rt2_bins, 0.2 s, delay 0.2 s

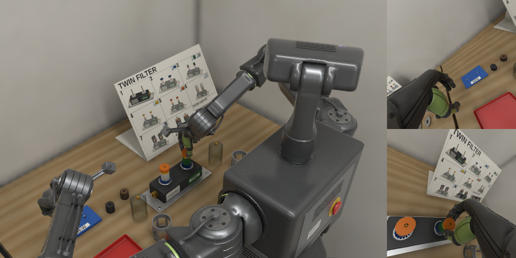R 461 -132 944, 0 1 -100, 86 -50 0, 25, tips 15 26 124, 24 66 125, 6 66 125, -10 41 57, -22 41 52. L 443 317 1024, 1 1 -100, -100 1 -1, 35, tips 15 -22 124, 24 -72 125, 7 -72 126, -10 -40 66, -21 -39 60. Base. Camera -261 610 1862, 53 -57 -62, -73 -69 1

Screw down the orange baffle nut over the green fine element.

0 128 128 128 127 128 46 228 128 127 128 128 129 128 128 129 129 128 129 127 128 128 128 128 128 128 128 128 128 160 128 128 128 128 128 128 128 128 128 128 128 128 128 128 128 128 128 128
